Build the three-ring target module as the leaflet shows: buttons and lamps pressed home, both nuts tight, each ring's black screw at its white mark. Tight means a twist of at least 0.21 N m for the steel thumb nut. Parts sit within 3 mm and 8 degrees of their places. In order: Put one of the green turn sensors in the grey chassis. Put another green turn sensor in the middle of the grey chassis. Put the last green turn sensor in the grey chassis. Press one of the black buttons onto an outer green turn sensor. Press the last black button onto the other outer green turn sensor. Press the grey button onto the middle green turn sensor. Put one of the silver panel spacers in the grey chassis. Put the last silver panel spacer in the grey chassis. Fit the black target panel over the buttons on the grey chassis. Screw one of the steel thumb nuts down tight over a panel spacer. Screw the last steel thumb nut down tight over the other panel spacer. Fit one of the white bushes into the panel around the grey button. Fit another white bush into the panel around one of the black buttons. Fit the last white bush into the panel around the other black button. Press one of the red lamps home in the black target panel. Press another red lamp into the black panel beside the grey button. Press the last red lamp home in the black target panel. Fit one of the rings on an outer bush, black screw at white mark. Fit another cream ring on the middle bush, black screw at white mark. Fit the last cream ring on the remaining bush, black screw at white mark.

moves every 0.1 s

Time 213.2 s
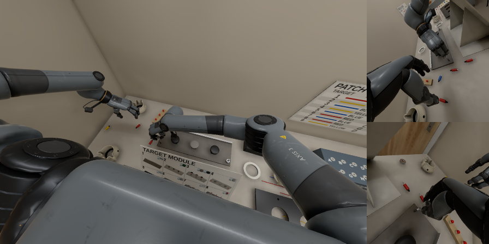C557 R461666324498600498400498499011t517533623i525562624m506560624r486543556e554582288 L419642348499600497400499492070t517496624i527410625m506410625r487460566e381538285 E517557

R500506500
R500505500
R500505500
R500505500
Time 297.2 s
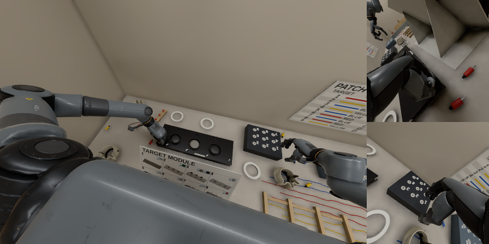C557 R620647296498600503530498595052t517512624i527581624m506581625r487540567e622539207 L460675327497600498414499550015t517476623i525432624m506456569r487459562e394566302 E517557

Lt500497500i500502500e497505495
Lt500499500i500501500
Lt500501500i500499500
Lt500501500i500498500
Lt500502500i500497500
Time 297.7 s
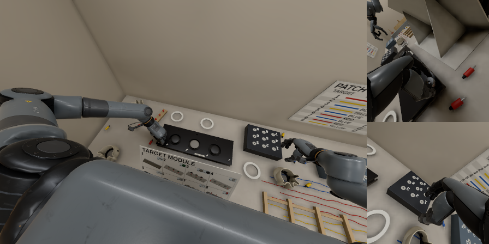C557 R620647296498600503530498595052t517512624i527581624m506581625r487540567e622539207 L460674327497600498414499550017t517477624i526431625m506456569r487459562e393567301 E517557

Lt500502500
hold
Lt500502500m500500501r500500501
Li500499500m500500503r500501503
Lm500500504r500501504
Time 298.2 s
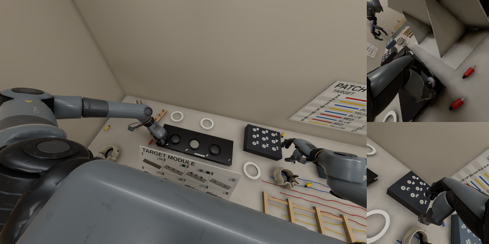C557 R620647296498600503530498595052t517512624i527581624m506581625r487540567e622539207 L460674326497600498414499550021t516479624i526429625m506456570r487459563e393567301 E517557

Li500499500m500500504
Lm500500503r500500502
hold
Lr500500501
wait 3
Lt501496500i500503500
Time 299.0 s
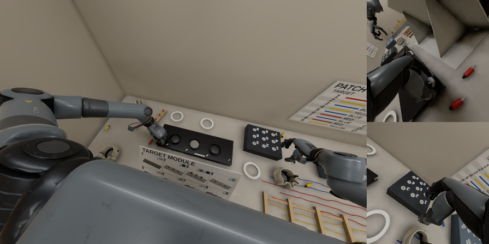C557 R620647296498600503530498595052t517512624i527581624m506581625r487540567e622539207 L460674327497600498414499550021t516480624i526428625m506456575r487460567e393567301 E517557

Lt500495500i499504500
Lt500495500i499504500
Lt500499500i500504500
Lt500501500i499505500
Lt500498499i500502499
Lt501493499i500505499m500500498r500500498
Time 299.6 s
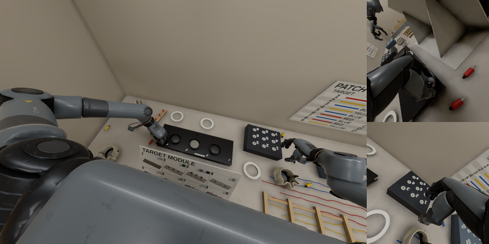C557 R620647296498600503530498595052t517512624i527581624m506581625r487540567e622539207 L460674326497600498414499550016t517477624i525433625m506456575r487460567e393567301 E517557

Lt501491498i500506498m500500497r500500497
hold
Lt501495499i500504499m500500497r500500497
Lt501496500i500503500m500500497r500500497
